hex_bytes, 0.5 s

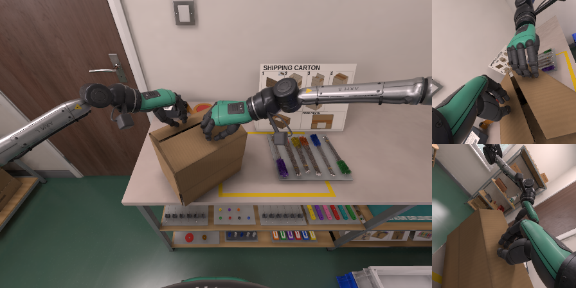R -7 360 368, -35 91 21, -94 -35 -6, 6, tips 15 36 124, 21 58 125, 4 57 125, -13 59 123, -28 60 110. L -111 350 425, 30 93 22, -77 37 -52, 9, tips 13 -34 125, 21 -58 125, 4 -58 125, -13 -59 121, -28 -60 109. Base. Head 0 45. Camera 1414, 0 73 69, 100 0 0

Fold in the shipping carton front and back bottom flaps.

7B58148AA8D1935847ECB8008008008008008008008008008117D27EA80080080087285A8E9800800800E128067DF802800800800800800800800800800800800800800800800800800
